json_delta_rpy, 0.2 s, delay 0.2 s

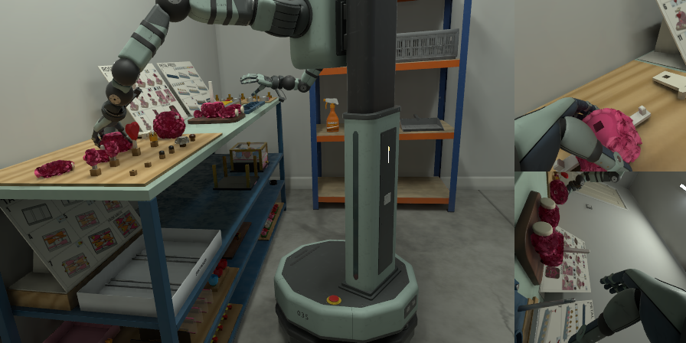R 631 -193 900, 81 46 -38, -10 73 67, 81, tips 13 -11 103, 18 89 104, 3 89 105, -11 90 102. L 436 588 819, 25 -40 -88, -85 -53 0, 81, tips 13 10 103, 18 -82 105, 3 -86 105, -11 -84 102. Base. Camera -676 1108 1026, 67 -68 -28, -72 -69 -7

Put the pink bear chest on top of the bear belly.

{"left": {"position": {"x": -0.2, "y": -0.2, "z": 3.9}, "grip": 0.83}}
